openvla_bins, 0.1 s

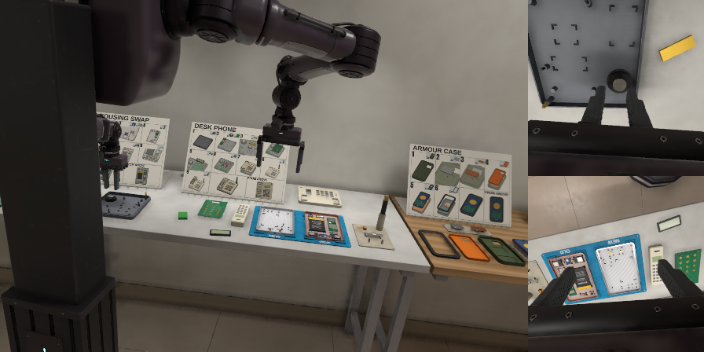R 44 -32 1135, -9 93 34, -98 -15 15, 110. L -562 36 1372, -10 93 35, -99 -14 9, 28. Base. Camera 1400, 9 -93 -34

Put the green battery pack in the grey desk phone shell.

128 128 128 128 128 128 255 138 126 124 127 139 131 95 128 128 128
